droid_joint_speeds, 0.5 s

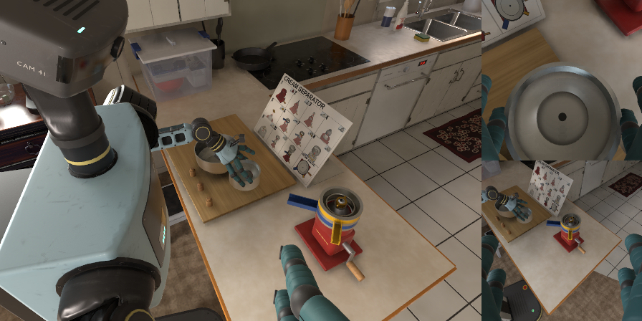R joints 25 86 39 107 -39 96 -107, 308 -297 661, 40 75 -53, 89 -45 4, 112, tips 19 -66 131, 19 66 131, -19 66 131, -19 -66 131. L joints -42 25 27 128 54 -54 63, 374 358 135, 65 -20 -73, -30 -95 0, 112, tips 18 71 128, 19 -71 129, -19 -62 132, -19 65 130. Torso joints 899. Base. Camera 198 -347 864, 15 71 -69, 98 -21 0

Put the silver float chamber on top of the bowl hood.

[0.00, 0.00, 0.00, 0.00, 0.00, 0.00, 0.00, 0.00, 0.000, 0.000, 0.000, 0.000, 0.000, 0.000, 0.000, 0.000, 0.000, 0.000, 0.000, 0.000, 0.63, 0.26, -0.33, 0.23, -0.21, -0.53, 0.59, 0.00, 0.000, 0.000, 0.000, 0.000, 0.000, 0.000, 0.000, 0.000, 0.000, 0.000, 0.000, 0.000, 0.000, 0.000, 0.000, 0.000]
